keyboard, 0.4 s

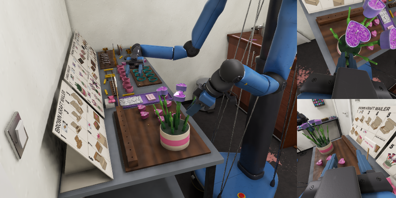R -108 444 1101, -8 29 -95, -100 0 8, 57. L 134 458 728, -50 81 30, 34 -13 93, 11. Base. Camera 660, -3 48 88, 100 6 0

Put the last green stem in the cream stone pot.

L> a3 f16 w3 x3
